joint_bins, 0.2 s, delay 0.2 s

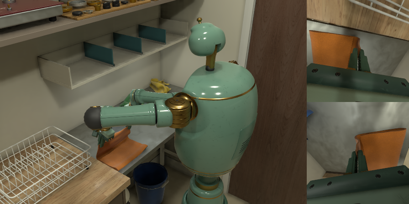R joints 48 1 -55 81 65 -111 1, 494 38 968, 27 14 -95, -96 0 -27, 4. L joints 93 45 -117 102 85 -69 -4, 496 252 969, 27 5 -96, 96 0 27, 4. Torso joints 435. Base. Camera -517 1103 1919, 54 -69 -48, -79 -61 -1

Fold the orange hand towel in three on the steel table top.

119 134 121 146 114 128 136 0 127 135 122 146 100 127 151 0 128 128 128 128
